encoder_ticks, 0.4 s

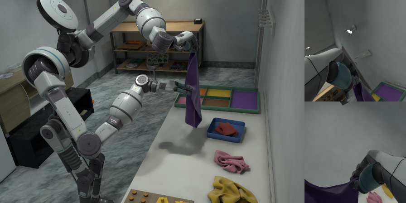R joints 55 29 -45 118 -20 -78 118, 790 -83 385, 83 38 -41, 52 -79 32, 0, tips 20 49 153, 31 63 155, 5 60 154. L joints 142 4 -127 84 67 -109 119, 810 58 567, 33 55 -77, -41 -65 -64, 0, tips 24 -57 151, 30 -67 153, 6 -64 155. Torso joints 531. Base. Camera 917 -1452 1024, -21 87 -45, 98 20 -7
2669,2379,1537,3389,1824,1160,3392,0,20,49,153,31,63,155,5,60,154,3659,2093,605,3008,2811,812,3404,0,24,-57,151,30,-67,153,6,-64,155,531,0,0,2048

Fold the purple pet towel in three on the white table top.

2728,2426,1534,3422,1914,1131,3282,0,25,81,138,28,42,145,7,50,148,3700,2190,617,3145,2736,925,3370,0,25,-81,140,30,-54,146,7,-53,149,529,0,0,2048
